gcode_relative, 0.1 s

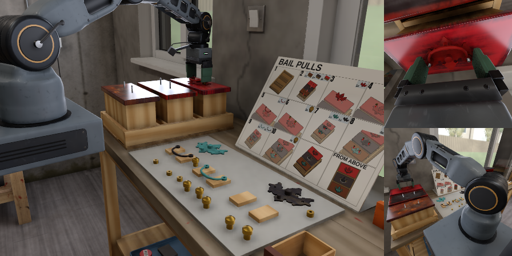R 651 151 173, 0 0 -100, 12 99 0, 94. Base. Camera -81 -795 376, 56 76 -32, 80 -60 0

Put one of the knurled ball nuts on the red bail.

G91 G1 X0.0 Y0.0 Z4.0
